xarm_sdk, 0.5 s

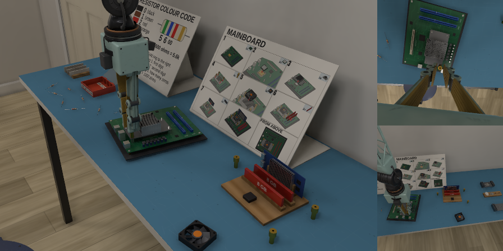R 514 -286 91, -1 0 -100, -12 -99 0, 23. Camera 75 -1125 632, 52 68 -51, 79 -61 0
arm.set_servo_cartesian([514.4, -285.6, 91.1, 179.9, 0.3, -6.8])
arm.set_gripper_position(109)

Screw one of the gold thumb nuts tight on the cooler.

arm.set_servo_cartesian([514.4, -285.4, 91.1, 179.9, 0.3, -7.1])
arm.set_gripper_position(9)
